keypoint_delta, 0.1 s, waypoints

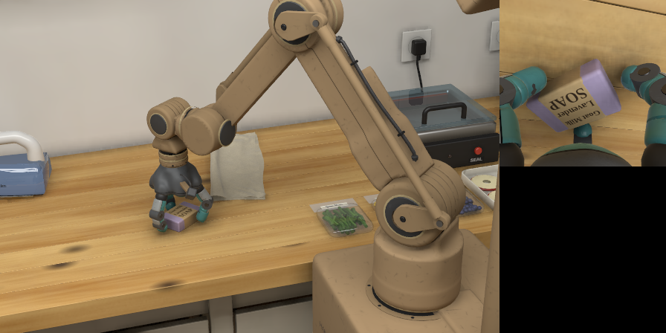R -183 860 1539, 0 100 -1, -99 0 11, 79, tips 0 -48 120, 44 25 120, -44 25 120. Camera 885, -2 44 90, 100 4 0

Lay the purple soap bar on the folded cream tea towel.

R500499500495501501507501500t500504500i497498500m503498500
